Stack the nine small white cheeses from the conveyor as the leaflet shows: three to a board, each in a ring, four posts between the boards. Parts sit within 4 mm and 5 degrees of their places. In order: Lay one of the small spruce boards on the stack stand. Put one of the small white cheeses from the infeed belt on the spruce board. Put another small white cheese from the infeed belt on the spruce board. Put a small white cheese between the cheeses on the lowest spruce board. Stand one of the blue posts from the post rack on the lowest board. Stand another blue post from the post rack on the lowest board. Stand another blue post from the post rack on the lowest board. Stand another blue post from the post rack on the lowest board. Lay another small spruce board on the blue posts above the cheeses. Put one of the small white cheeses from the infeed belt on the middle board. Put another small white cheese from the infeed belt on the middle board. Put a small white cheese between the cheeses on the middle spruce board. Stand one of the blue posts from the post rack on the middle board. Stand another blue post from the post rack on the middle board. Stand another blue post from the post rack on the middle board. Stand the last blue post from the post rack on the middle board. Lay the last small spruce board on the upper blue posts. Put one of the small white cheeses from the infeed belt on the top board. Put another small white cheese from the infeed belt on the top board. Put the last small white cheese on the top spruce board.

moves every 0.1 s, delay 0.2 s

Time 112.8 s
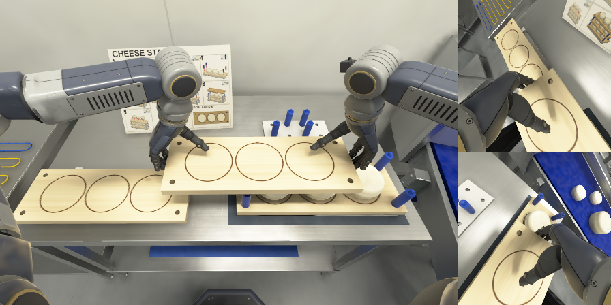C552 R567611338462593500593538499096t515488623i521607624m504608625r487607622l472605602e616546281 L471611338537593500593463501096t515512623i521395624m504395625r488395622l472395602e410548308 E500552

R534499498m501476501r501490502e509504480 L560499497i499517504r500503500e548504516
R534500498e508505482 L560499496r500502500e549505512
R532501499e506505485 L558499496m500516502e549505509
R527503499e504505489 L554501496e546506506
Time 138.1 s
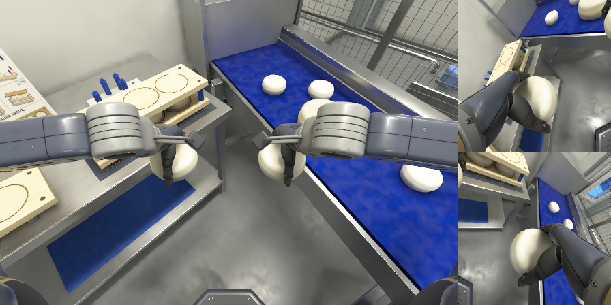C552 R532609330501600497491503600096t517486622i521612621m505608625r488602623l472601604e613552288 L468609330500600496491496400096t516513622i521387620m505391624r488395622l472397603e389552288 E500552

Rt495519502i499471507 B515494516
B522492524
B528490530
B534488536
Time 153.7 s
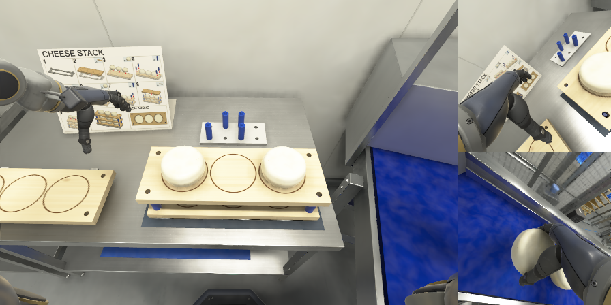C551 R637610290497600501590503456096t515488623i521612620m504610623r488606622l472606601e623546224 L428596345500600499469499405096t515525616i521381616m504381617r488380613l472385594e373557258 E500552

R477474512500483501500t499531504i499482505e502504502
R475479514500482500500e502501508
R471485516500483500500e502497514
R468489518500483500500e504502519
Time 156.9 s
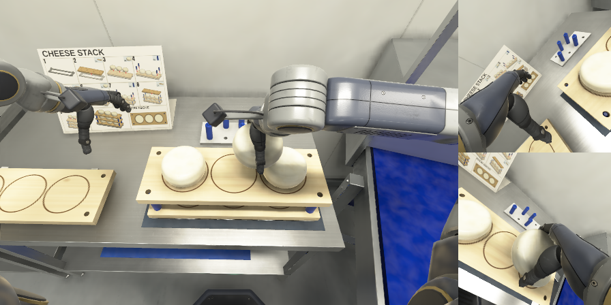C552 R514596330501600496491504600096t515486622i521611620m504609624r487605622l472606601e595548304 L428595344500600499469499405096t515525616i521381616m504381617r488380613l472385594e373556257 E500552

R479528500
R488530499500499500500
R496524499
R500515498e500506501
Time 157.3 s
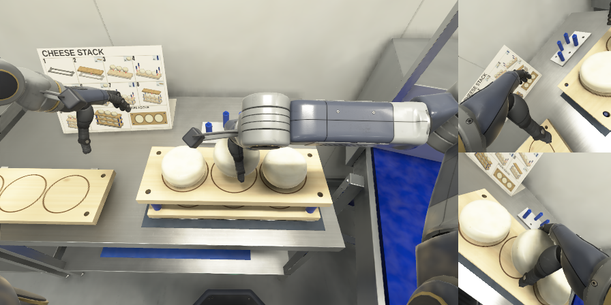C552 R503608331501600497482504598096t515486622i521611620m504609624r487605622l472606601e588556310 L428595344500600499469499405096t515525616i521381616m504381617r488380613l472385594e374556257 E500552

R502506498
hold
hold
hold
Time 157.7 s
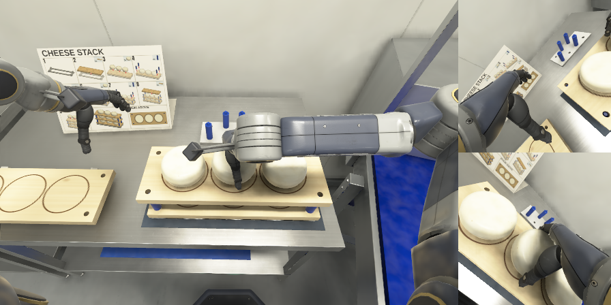C552 R502614331501600497481503598096t515486622i521611620m504609624r487605622l472606601e586559311 L428595344500600499469499405096t515525616i521381616m504381617r488380613l472385594e373556257 E500552

hold
hold
R502498499
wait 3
R501503499
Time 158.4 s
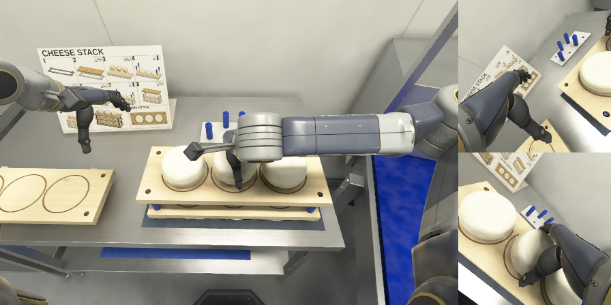C552 R503614331501600497481503598096t515486622i521611620m504609624r487605622l472606601e586559310 L428595344500600499469499405096t515525616i521381616m504381617r488380613l472385594e373556257 E500552

R501508499
R501509499
R500508500t499523505i499489504m500491502
R500505499t500507502i500496501m500497500r500499500
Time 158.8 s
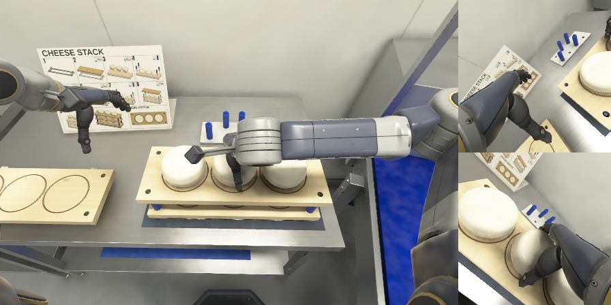C552 R503617331501600497481504598096t515486622i521611620m504609624r487605622l472606601e586561310 L428595344500600499469499405096t515525616i521381616m504381617r488380613l472385594e373556257 E500552

Rt501500500i500501500m500501500r500501500l500501499
Rt501499499i500502498m500502498r500503499l500502498
Rt500498499i500503498m500503498r500504498l500504497
Rt500496497i499504497m500505497r500505497l500505497
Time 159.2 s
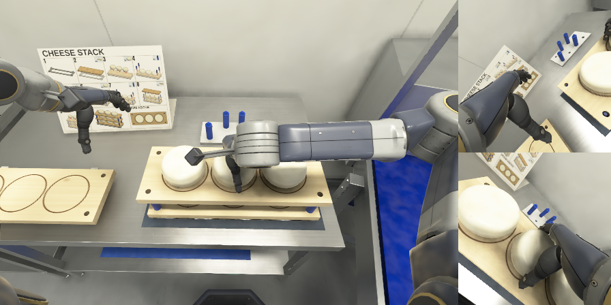C551 R502619332501600496481504598096t515483621i522613619m504610623r487606622l472606601e586562311 L428595344500600499469499405096t515525616i521381616m504381617r488380613l472385594e373556258 E500552

Rt500491494i499509494m500508495r500510494l500508494
Rt500492495i500507495l500507495
Rt497496497i500503499r500508495
Rt500499499i500498502
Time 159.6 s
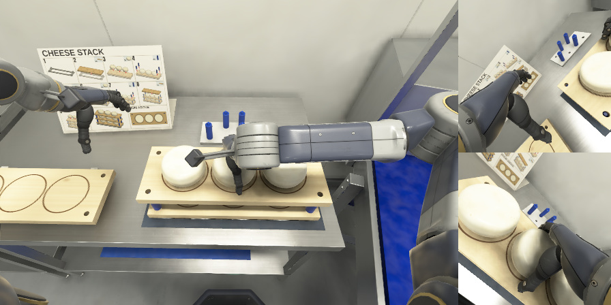C551 R503619331501600497481503598096t515477617i521620615m504617619r487614617l472613596e586562311 L428595344500600499469499405096t515525616i521381616m504381617r488380613l472385594e373556258 E500552

Ri500497503
hold
hold
Rr501500500
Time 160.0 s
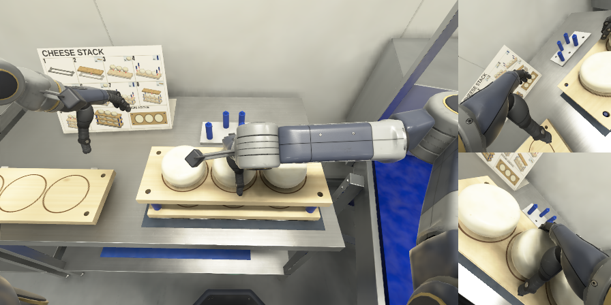C551 R503619331501600497481503598096t515475615i521619616m504619617r487620613l471616593e586562311 L428595344500600499469499405096t515525616i521381616m504381617r488380613l472385594e373556258 E500552

hold
R501498499
R501489499
R501479499e501486501
R501471499
R501468499
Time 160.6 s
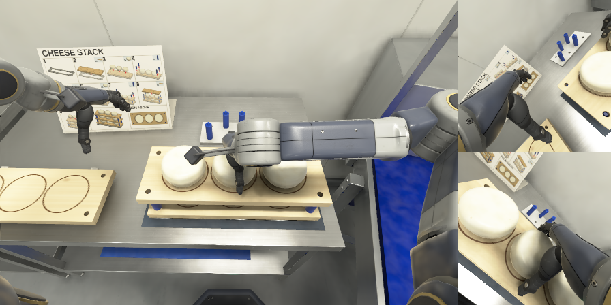C552 R503616331501600497481503598096t515475615i521619616m504619617r488620613l471616593e586562310 L428595344500600499469499405096t515525616i521381616m504381617r488380613l472385594e373556257 E500552

R501474499
R501483499
R501492499
hold
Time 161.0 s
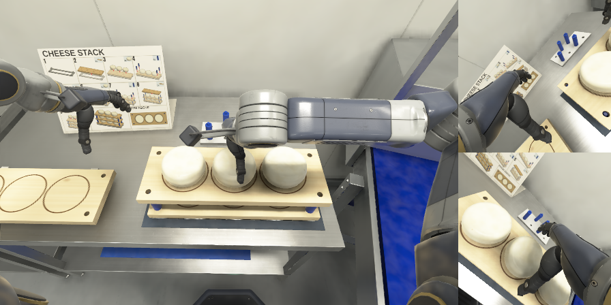C551 R503604331501600497481503598096t515475615i521619616m504619617r488620613l471616593e586555310 L428595344500600499469499405096t515525616i521381616m504381617r488380613l472385594e373556258 E500552

R501499499
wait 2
Lt500499501i500502502r500502501
Lt502495504i501506505m501504503r499518504l500507505
Lt501491506i502513508m502508506r500562493l503540513
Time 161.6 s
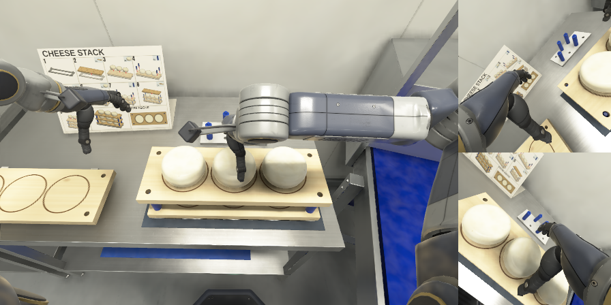C551 R503603331501600497481503598096t515475615i521619616m504619617r488620613l471616593e586554310 L428595344500600499469499405096t515525616i521381616m504381617r488380613l472385594e373556258 E500552

Lt502489506i502511506m502511507r502574466l506569494
Lt500492504m502509505r503554451l506565463
Lt499495502r502519461l504534454
Lr501503483l502507474
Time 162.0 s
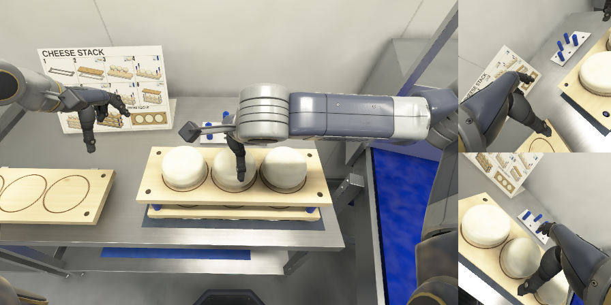C551 R503603331501600497481503598096t515475615i521619616m504619617r488620613l471616593e586554310 L428595344500600499469499405096t517515622i523393624m506390624r489452594l476444600e373556257 E500552

hold
Lr500500498l501500498
Rt500501501i501498501r500498501
Rt501505504i501494505m501496503r499481504l501492506 Ll500500498
Rt501509506i502492506m502492506r500438493l503460514
Rt502511506i502489506m502489507r502426466l506430495 Ll500500499
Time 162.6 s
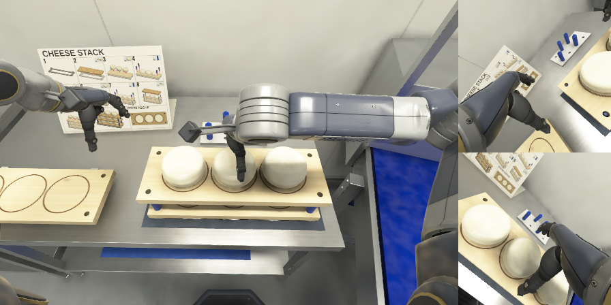C551 R503603331501600497481503598096t515475615i521619616m504619617r488620614l471616593e586554310 L428595344500600499469499405096t515512623i523394624m507393625r490460566l479462562e373556257 E500552

Rt502509504i502491504m502491505r503447450l506435464 Ll500499499
Rt499505502i501495502r502481464l506467456
Rl502493473 Ll500499499
hold
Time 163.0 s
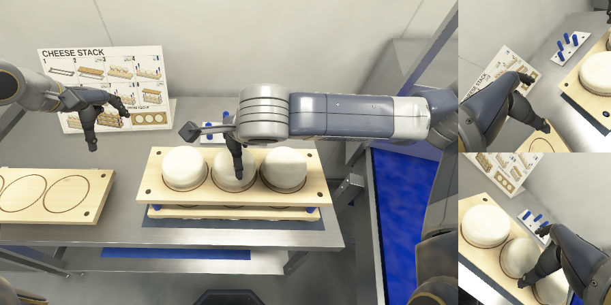C551 R503603331501600497481503598096t517486622i524608624m506609624r489543584l477546589e586554310 L428595344500600499469499405096t515512623i523394624m507393625r490460566l479462561e373556257 E500552

Rr500500498l500500498
R501499500t500504501i500497501m500496500r500500496l500500497 L502500500t500496501i500508501m500505500
R502498508t500506502i500494502m500497501l500500497 L509503505501502500500t500488501i500516501m500512500
R504497519t500503501i500494501m500497500e504498498 L517507512501503500500i500515501m500512500e504501519
